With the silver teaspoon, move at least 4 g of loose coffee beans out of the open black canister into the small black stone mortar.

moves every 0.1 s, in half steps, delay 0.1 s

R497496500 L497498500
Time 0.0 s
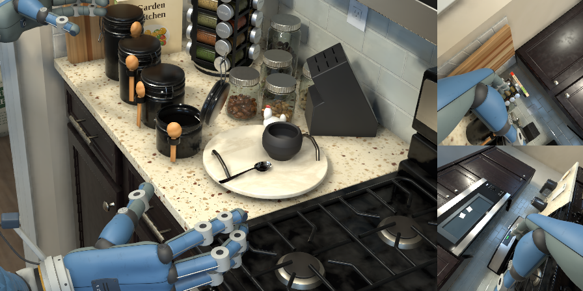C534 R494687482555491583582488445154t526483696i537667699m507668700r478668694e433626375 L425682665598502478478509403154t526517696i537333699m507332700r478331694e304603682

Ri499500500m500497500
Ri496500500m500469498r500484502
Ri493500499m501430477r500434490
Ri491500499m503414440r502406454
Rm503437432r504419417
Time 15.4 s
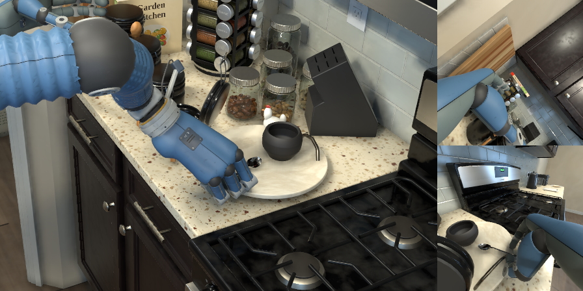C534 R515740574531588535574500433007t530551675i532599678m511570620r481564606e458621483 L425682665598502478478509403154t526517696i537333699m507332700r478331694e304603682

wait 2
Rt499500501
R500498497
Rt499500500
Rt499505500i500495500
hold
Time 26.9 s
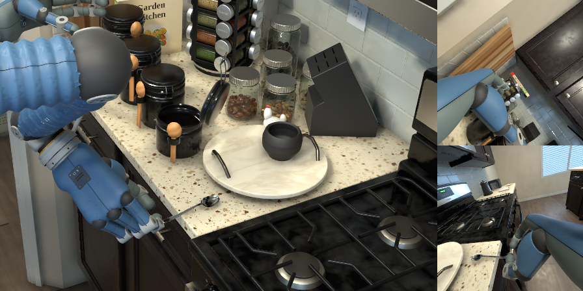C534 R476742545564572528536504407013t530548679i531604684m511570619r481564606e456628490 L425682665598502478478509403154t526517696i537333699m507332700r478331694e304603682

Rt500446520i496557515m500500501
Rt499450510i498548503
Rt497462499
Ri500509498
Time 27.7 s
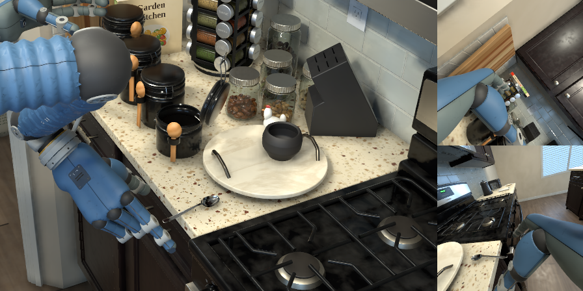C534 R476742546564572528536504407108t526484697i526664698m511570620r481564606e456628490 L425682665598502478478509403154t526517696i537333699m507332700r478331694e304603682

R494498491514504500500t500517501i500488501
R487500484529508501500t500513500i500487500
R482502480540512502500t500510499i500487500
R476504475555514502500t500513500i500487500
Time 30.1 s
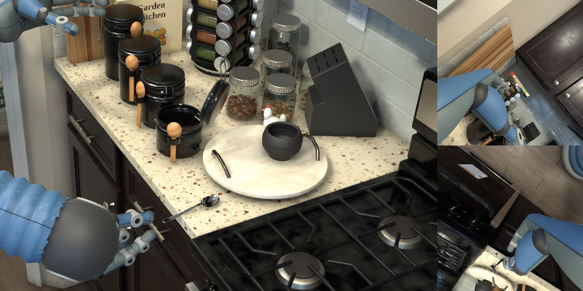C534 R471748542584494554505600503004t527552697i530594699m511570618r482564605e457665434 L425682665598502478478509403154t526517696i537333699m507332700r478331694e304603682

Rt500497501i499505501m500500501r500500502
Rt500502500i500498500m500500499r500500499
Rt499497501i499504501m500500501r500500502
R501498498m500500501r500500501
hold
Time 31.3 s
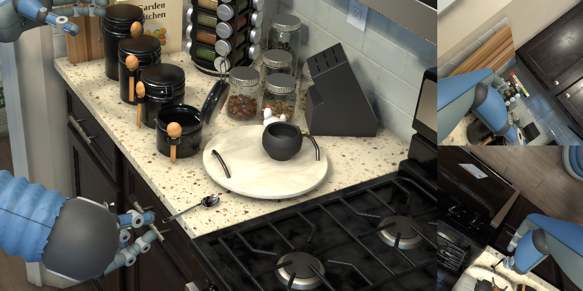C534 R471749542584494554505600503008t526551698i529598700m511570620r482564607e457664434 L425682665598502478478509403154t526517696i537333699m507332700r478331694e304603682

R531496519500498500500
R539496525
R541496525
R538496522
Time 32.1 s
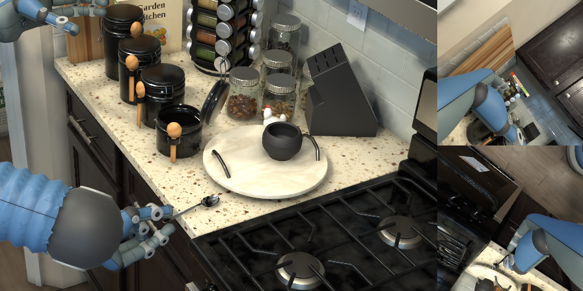C534 R481748548584494555505600503008t526551698i529599700m511570620r482564607e458661437 L425682665598502478478509403154t526517696i537333699m507332700r478331694e304603682

hold
R500498497
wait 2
Rt500506500i500496501
hold
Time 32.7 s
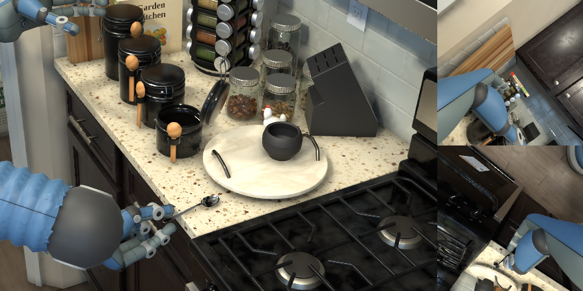C534 R481748548584494555505600503007t526551698i529598700m511570620r482564607e458661437 L425682665598502478478509403154t526517696i537333699m507332700r478331694e304603682

Rt500506500i500495500
Rt500505500i501492500
Rt500505500
Rt500505500i501493500
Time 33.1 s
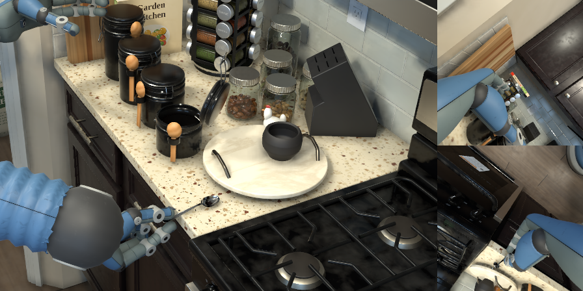C534 R481748548584494555505600502000t526559698i530590701m511570620r482564607e458661437 L425682665598502478478509403154t526517696i537333699m507332700r478331694e304603682

Rt500505499i501494499
Rt500505499
Rt500506498i501492498m500500498r500500498
Rt501513496i502485495m500499495r500500495
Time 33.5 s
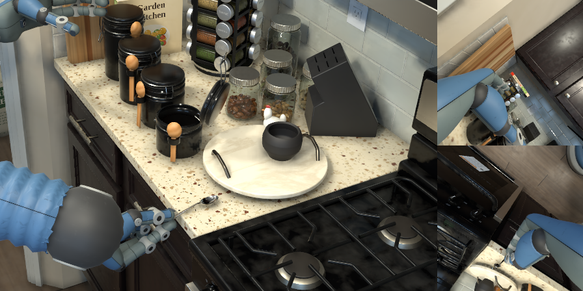C534 R481748548584494555505600502000t526562698i530586701m511570619r482564606e458661437 L425682665598502478478509403154t526517696i537333699m507332700r478331694e304603682

Rt502519493i503480492m500499495
Rm500499495r500500495
Rt502520493i503481493m500500495r500500495
Rt503519494m500500495
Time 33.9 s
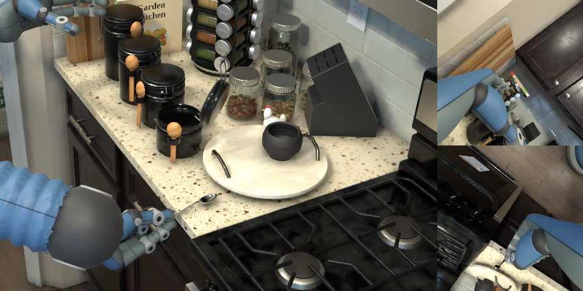C534 R481748548584494555505600502000t526563697i530585700m511569613r482565600e458661437 L425682665598502478478509403154t526517696i537333699m507332700r478331694e304603682

R500496497m500500495r500501496
R500492497m500500495r500501496
R498484496
R497470498m500500495r500501496
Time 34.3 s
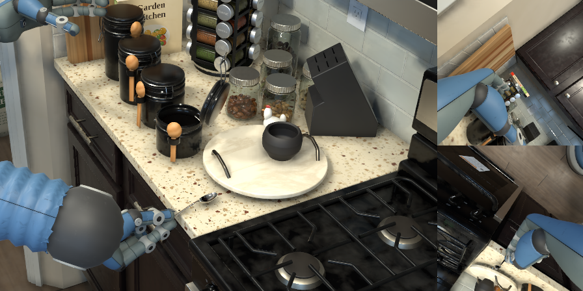C534 R481748548583494555505600502000t526564698i530585700m511569606r482566595e458661437 L425682665598502478478509403154t526517696i537333699m507332700r478331694e304603682

R495458497
R495450497m500501497r500502497
R496448495m500502498
R498456496r499502498
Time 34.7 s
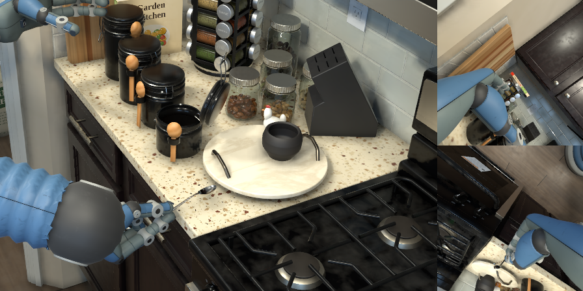C534 R480741548583495555505600502000t526564698i530585700m511570602r482567591e459657435 L425682665598502478478509403154t526517696i537333699m507332700r478331694e304603682

R498466496
hold
hold
hold
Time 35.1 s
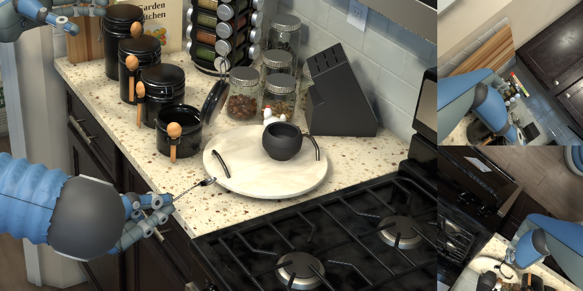C534 R480737548583495555505600502000t526564698i530585700m511571602r481569590e460655434 L425682665598502478478509403154t526517696i537333699m507332700r478331694e304603682

hold
R495486507499498502500
R490470517498498506500
R483446537494496513500
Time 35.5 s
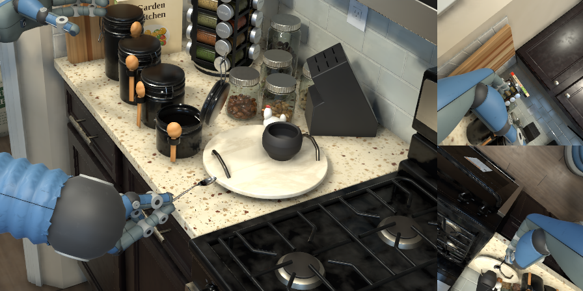C534 R480736549583496555504600502000t526564698i530585700m511571602r481569590e460654434 L425682665598502478478509403154t526517696i537333699m507332700r478331694e304603682

R477426553489496522500
R471408568488494531500
R467398574486494537500
R467394577486496544500
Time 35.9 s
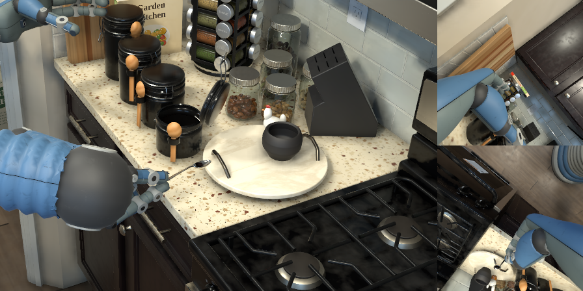C534 R476725558581511558490599495000t526564698i530585700m511571602r481569590e462641440 L425682665598502478478509403154t526517696i537333699m507332700r478331694e304603682

R466394579485496546500
R469394581485498548500
R470396584485500548500e496404564
R470402587484500547500e493426579
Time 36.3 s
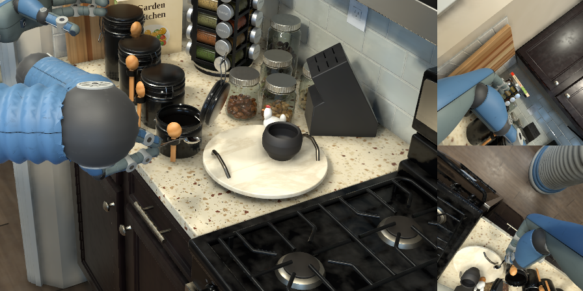C534 R470711570574537556465593485000t526564698i530585700m511571602r481569590e463622448 L425682666598501478478509403154t526517696i537333699m507332700r478331694e304603682

R471410590480500545500
R468422590478500541500
R467434592475502539500
R468450590473502538500
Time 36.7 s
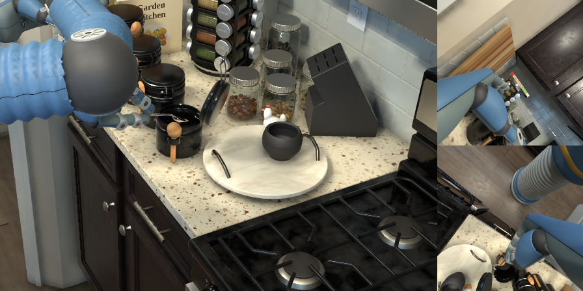C534 R465700584562561549443578474000t526564698i530585700m511571602r481569590e461613463 L425682666598502478478509403154t526517696i537333699m507332700r478331694e304603682

R475462587473502535500
R492484580475500531500
R506506571478500528500
R526530557479500527500
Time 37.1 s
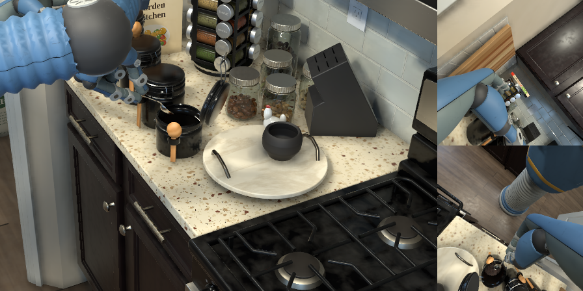C534 R462697597548580537429560463000t526564698i530585700m511571602r481569590e456612485 L425682666598502478478509403154t526517696i537333699m507332700r478331694e304603682

R537546548481500523500t505518494m500501499
R542550537481502523500
R540550531482502522500
R533544526484502518500
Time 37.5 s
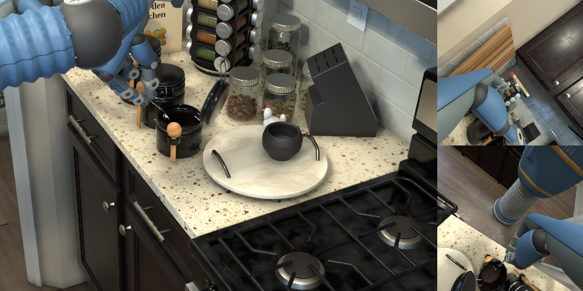C534 R467705604534590527421543456000t526563698i530585700m511572601r481569590e450621503 L425682666598502478478509403154t526517696i537333699m507332700r478331694e304603682

R527542521486500512500
R520538514491500506500
R516534509497500498500
R510530503504500491500
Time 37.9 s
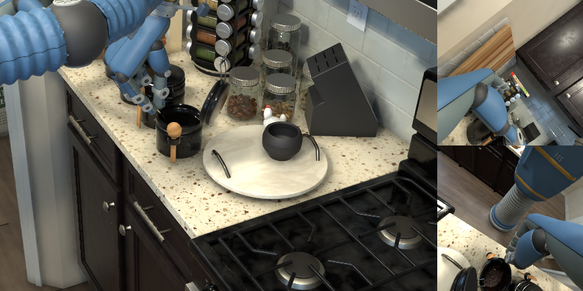C534 R471712608526594520418533454000t526563698i530585700m511572601r481569590e442627516 L425682666598502478478509403154t526517696i537333699m507332700r478331694e304603682

R504528498510500485500
R502522497514500480500
R500518497516500482500
R504510501513500485500
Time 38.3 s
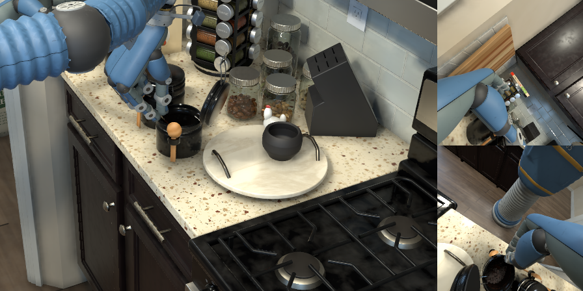C534 R472716608535590526421543456000t526563698i530585700m511572601r481569590e446627510 L425682665598502478478509403154t526517696i537333699m507332700r478331694e304603682

R508506506511500491500
R515502510508500496500
R517502510505500496500
R514500508505500496500
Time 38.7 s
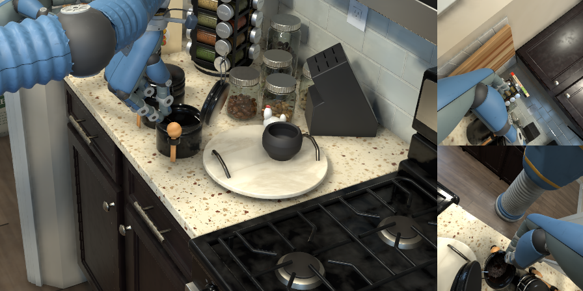C534 R474717610539587530423548458000t526563698i530585700m511572601r481569590e448627508 L425682666598502478478509403154t526517696i537333699m507332700r478331694e304603682

R511500505506500495500
R507502500510500490500
R499502494511500488500
R493500490513500485500
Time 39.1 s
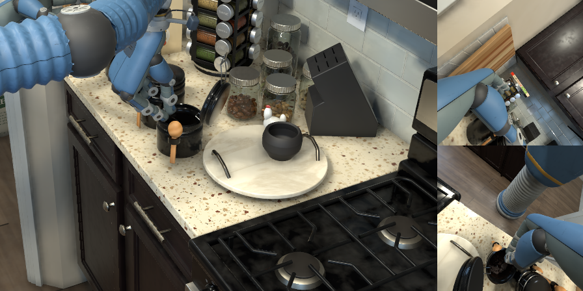C534 R476718612543584533425553460000t526563698i530585700m511572601r481569590e449626505 L425682666598502478478509403154t526517696i537333699m507332700r478331694e304603682

R488498486513498485500
R483498483517498483500
R479500481518498481500
R476502478521500478500e523498443
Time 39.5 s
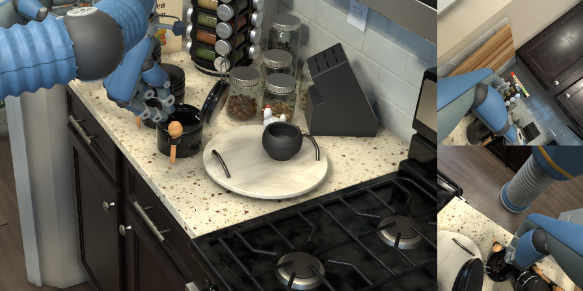C534 R475717610551576540432564465000t526563698i530585700m511572601r481569590e453623496 L425682665598502478478509403154t526517696i537333699m507332700r478331694e304603682

R473506476522500476500
R471512475525500471500
R470518474528498468500
R470520474532498466500
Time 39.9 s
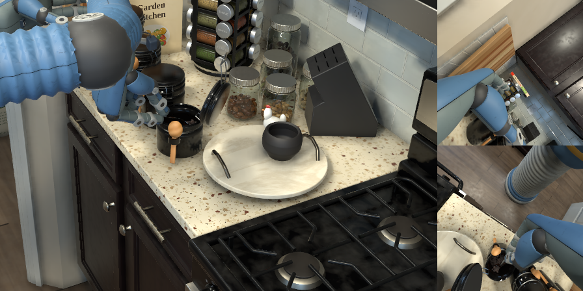C534 R472719608563560549444579475000t526563698i530585700m511572601r481569590e457621487 L425682665597502478478509403154t526517696i537333699m507332700r478331694e304603682

R470522474532498466500
R473526476532498466500
R478526479530498465500
R480526483530498465500
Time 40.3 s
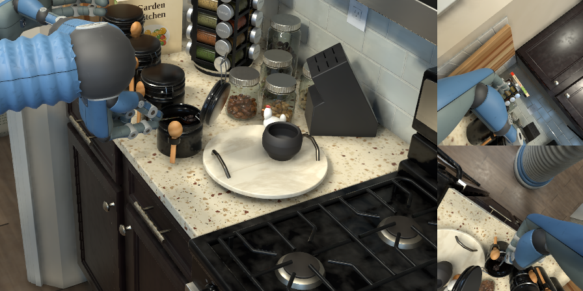C534 R468722605573536558462592491000t526563698i530585700m511572601r481569590e459624481 L425682665598502478478509403154t526517696i537333699m507332700r478331694e304603682

R482520484530498465500
R483514486528498468500
R485504487525498471500
R488496489519498477500
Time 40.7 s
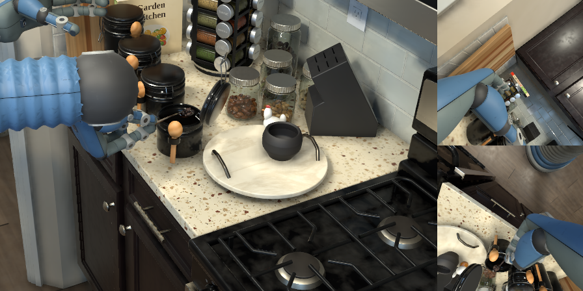C534 R466723603577513562479598506000t526563698i530585700m511572601r481569590e460634479 L425682665598502478478509403154t526517696i537333699m507332700r478331694e304603682

R490492490514500483500
hold
R496494495503500495500
hold
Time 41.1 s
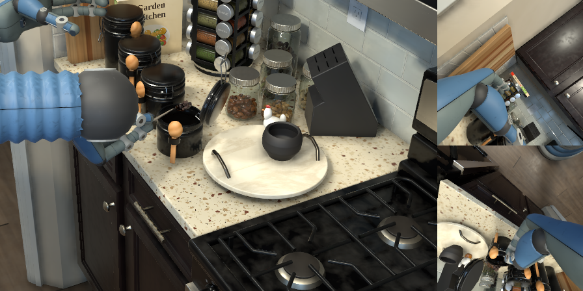C534 R465722603578503563486598512000t526563698i530585700m511572601r481569590e460638478 L425682665598502478478509403154t526517696i537333699m507332700r478331694e304603682

hold
hold
R501496496
hold
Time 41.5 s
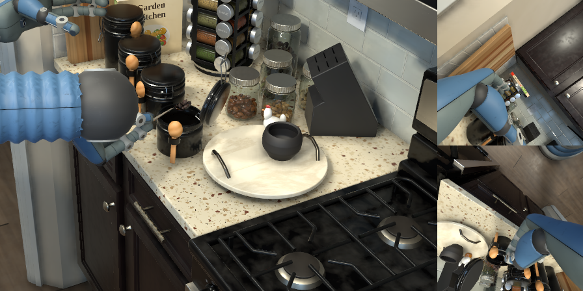C534 R465722602577503563487598512000t526563698i530585700m511572601r481569590e460638478 L425682666598502478478509403154t526517696i537333699m507332700r478331694e304603682

R502496494
hold
hold
hold
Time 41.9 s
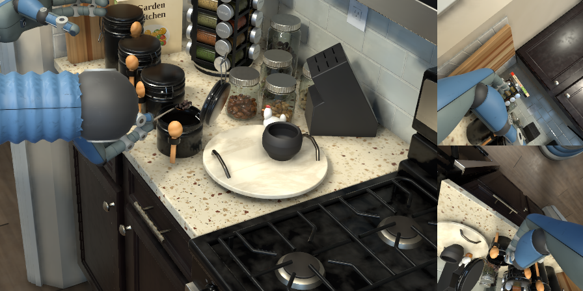C534 R465722602577503563487598512000t526563698i530585700m511572601r481569590e460638478 L425682665598502478478509403154t526517696i537333699m507332700r478331694e304603682

R497492490501502498500
R496486482
R490476466501506498500
R488466452502508501500
R485456438502510501500
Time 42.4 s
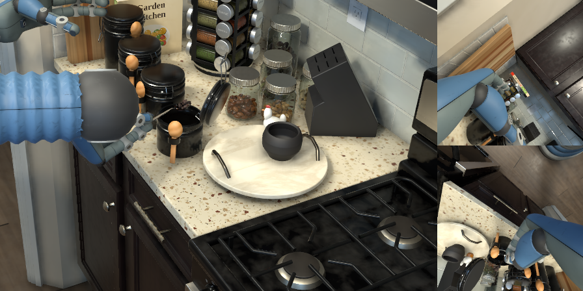C534 R465720599578503562487598512000t526563698i530585700m511572601r481569590e460637476 L425682666598502478478509403154t526517696i537333699m507332700r478331694e304603682

R488450427503512500500
R496452419501512498500
R513456413501514498500
R534464411501514498500
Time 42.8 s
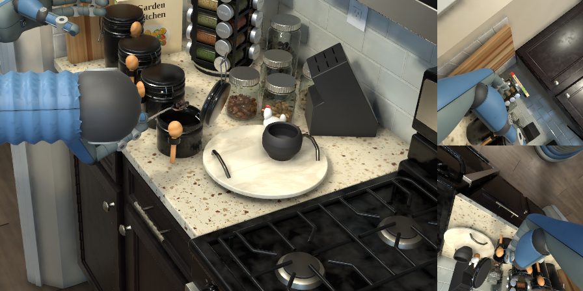C534 R463713588581503558487598513000t526563698i530585700m511572601r481569590e462633468 L425682665597501478478509403154t526517696i537333699m507332700r478331694e304603682

R556474415501514498500
R578486428
R598494449500506500500
R614506481
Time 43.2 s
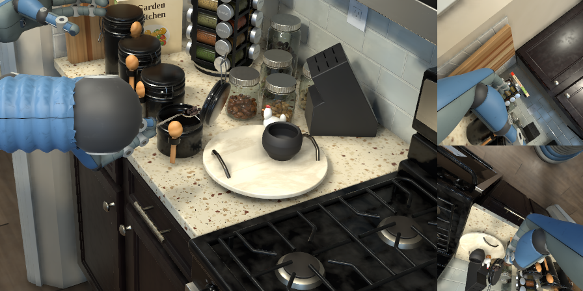C534 R472709575585503553488598514000t526563698i530585700m511572601r481569590e463630454 L425682665598502478478509403154t526517696i537333699m507332700r478331694e304603682

R625514508499498502500
R631520527498494503500
R634522539498492503500
R635522542497490505500
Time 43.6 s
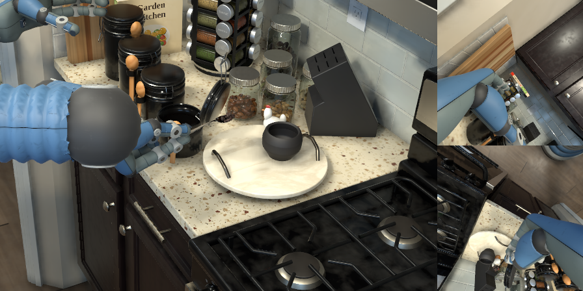C534 R492713577584504554487598513000t526563698i530585700m511572601r481569590e463629450 L425682666598502478478509403154t526517696i537333699m507332700r478331694e304603682

R633520541497490505500
R621514537488490506500
R603504531478490507500
R577488523464492509500e490426583
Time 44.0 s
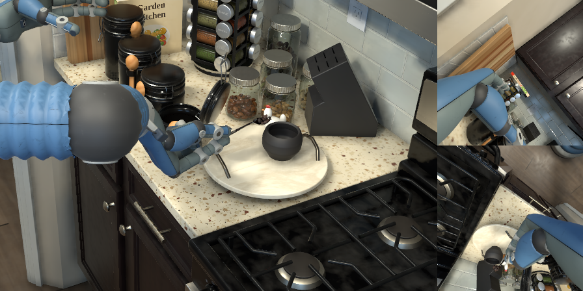C534 R513717584582508557485598509000t526563698i530585700m511572601r481569590e463626454 L425682665598502478478509403154t526517696i537333699m507332700r478331694e304603682

R552474517451492510500e484418599
R534462512440492509500e476414613
R521458508430490509500
R516454509425486506500
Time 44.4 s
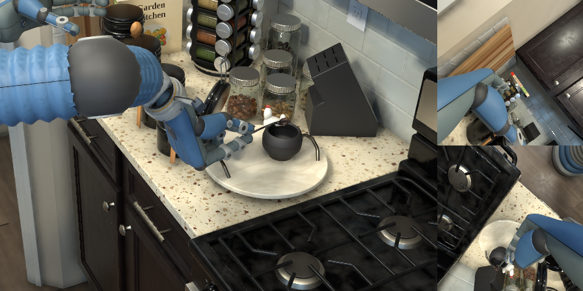C534 R522715587578526557481597482000t526563698i530585700m511572601r481569590e460612468 L425682666598502478478509403154t526517696i537333699m507332700r478331694e304603682

R513456509422482503500
R510458510422478499500
R510460510423472494500
R513462509425468491500
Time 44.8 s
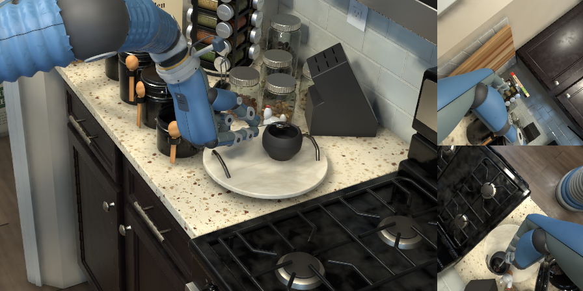C534 R525710588571550550485580442000t526563698i530585700m511572601r481569590e454604486 L425682666598502478478509403154t526517696i537333699m507332700r478331694e304603682

R515462510427462490500
R516466509432462489500t505519494
R514472508440464492500
R511478508453470494500
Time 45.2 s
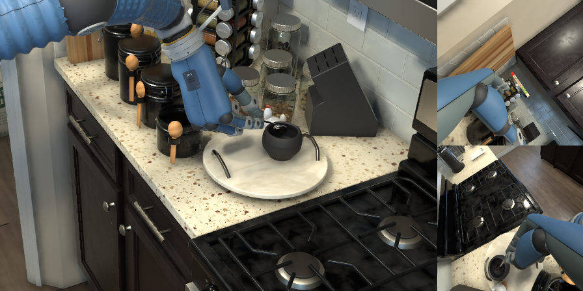C534 R527706589564565542504551414000t527563698i530585700m511572601r481569590e447604501 L425682666598502478478509403154t526517696i537333699m507332700r478331694e304603682

R509484504465478495500
R503488502479486495500
R501492498
hold
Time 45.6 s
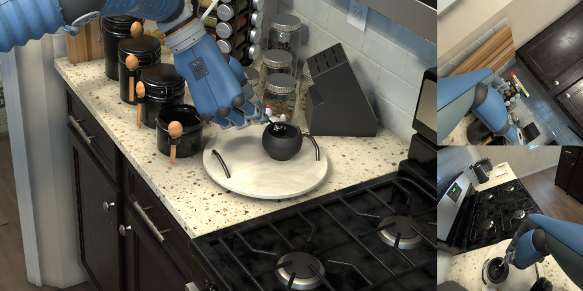C534 R529704590560572536516533407000t527563698i530585700m511572601r481569590e445604506 L425682666598502478478509403154t526517696i537333699m507332700r478331694e304603682

hold
hold
hold
hold
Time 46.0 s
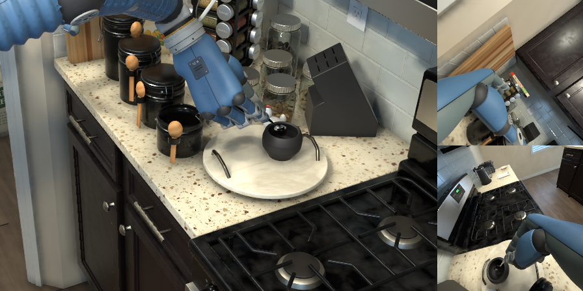C534 R529704590561571536517533407000t527563698i530585700m511572601r481569590e444604506 L425682666598502478478509403154t526517696i537333699m507332700r478331694e304603682

R497498498
hold
hold
R498496496
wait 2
R495490494504502501500
R490484490509508504500
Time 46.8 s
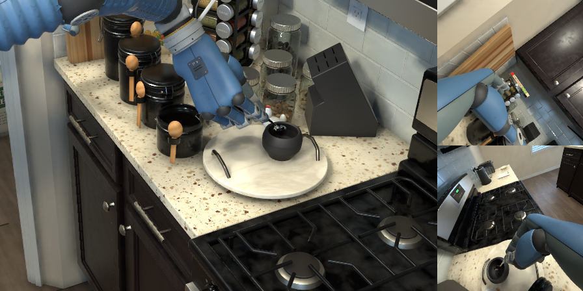C534 R528704590561571536517533407000t527563698i530585700m511572601r481569590e444604506 L425682665598502478478509403154t526517696i537333699m507332700r478331694e304603682

R480474483517516507500
R472466478525524510500
R456468469531526508500
R441478463534524504500
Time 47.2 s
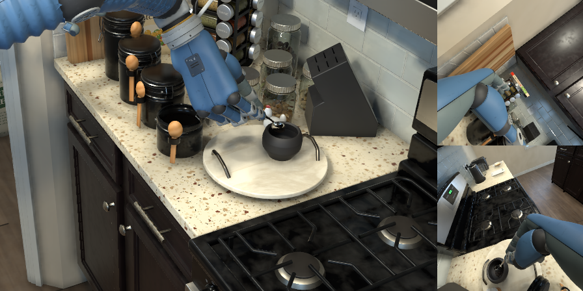C534 R525700588562569537507542410000t527563698i530585700m511572601r481569590e446600501 L425682665598502478478509403154t526517696i537333699m507332700r478331694e304603682

R421498456535518495500
R403520453538514488500
R387538449540510482500
R377552445539506479500e514492453
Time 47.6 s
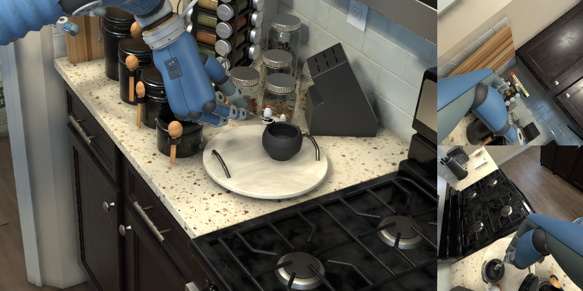C534 R514700582568558544500560420000t527563698i530585700m511572601r481569590e449592489 L425682665597501478478509403154t526517696i537333699m507332700r478331694e304603682

R373560444541504477500e516510467
R373562444541504477500
R375562451543504481500
R377554462540504485500
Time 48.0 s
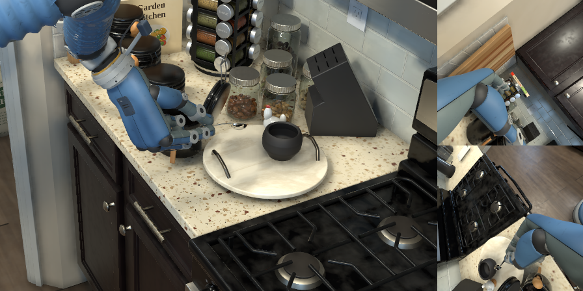C534 R495708574577536553509576436000t527563698i530585700m511572601r481569590e451594484 L425682665597501478478509403154t526517696i537333699m507332700r478331694e304603682

R378536485538510495500
R379514512534514507500
R378490541531520519500
R380474559526524529500
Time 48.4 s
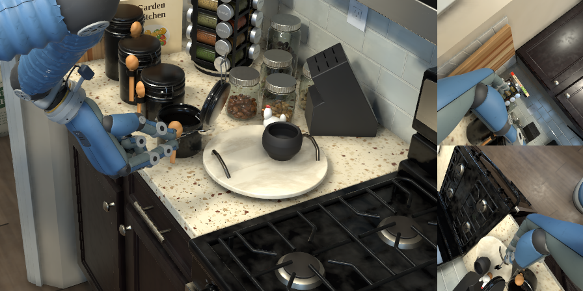C534 R476713573580521556509588453000t527563698i530585700m511572601r481569590e452601489 L425682665598502478478509403154t526517696i537333699m507332700r478331694e304603682

R381464570526528533500t506520493
R388456575525528535500
R407454572521526537500
R431454566517524539500
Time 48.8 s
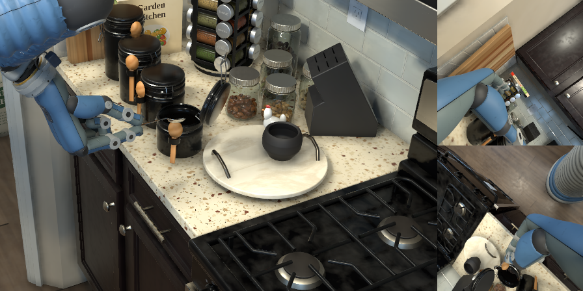C534 R457708583584529546487593466000t527563698i530585700m511572601r481569590e449601496 L425682666598502478478509403154t526517696i537333699m507332700r478331694e304603682

R460454560512522543500
R484454557508522545500
R501454554505520545500
R511456554505520545500
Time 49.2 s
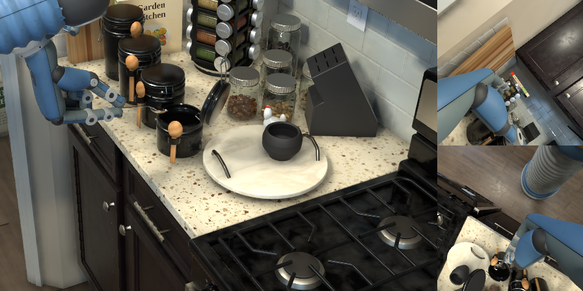C534 R450703592581546536462589474000t527563698i530585700m511572601r481569590e449601496 L425682665598502478478509403154t526517696i537333699m507332700r478331694e304603682

R515458555505522545500
R518458554505524545500
R522462552503524544500
R526470550504522542500
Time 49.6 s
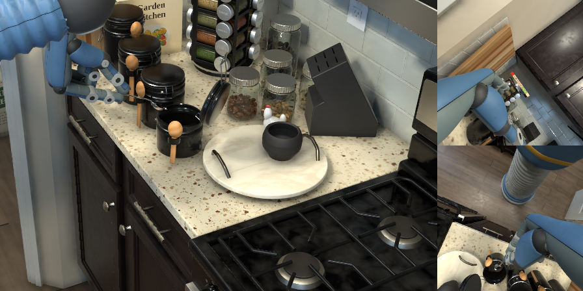C534 R451698601571566526437575481000t527563698i530585700m511572601r481569590e450605496 L425682666598502478478509403154t526517696i537333699m507332700r478331694e304603682

R536488545502520538500
R545508540500516534500
R553530533497510532500
R558544526494504530500
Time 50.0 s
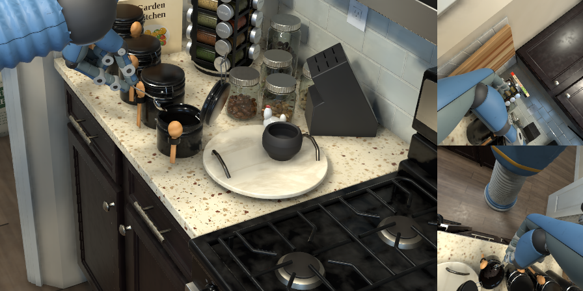C534 R456698608556581518420559489000t527563698i530585700m511572601r481569590e449613501 L425682665598502478478509403154t526517696i537333699m507332700r478331694e304603682

R557550521492502529500
R553550518491500530500
R546546515491500526500
R536542511493500520500
